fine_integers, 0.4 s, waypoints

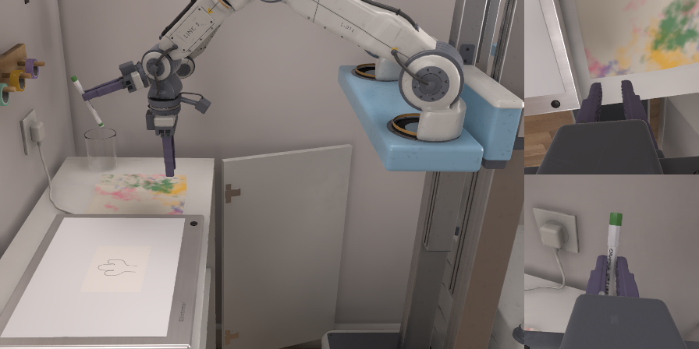R 991 -234 197, 93 23 -30, 24 -97 0, 9. L 766 -5 107, -3 -8 -100, -1 -100 8, 22. Camera 626 1176 653, -5 -90 -43, -100 4 3
99099,-23446,19690,-24031,-2927,-17689,943,76595,-467,10693,30655,-219,-427,2203

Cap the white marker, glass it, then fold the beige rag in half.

99118,-23435,19689,-24038,-2944,-17686,0,75771,1256,5685,31398,465,-67,2203
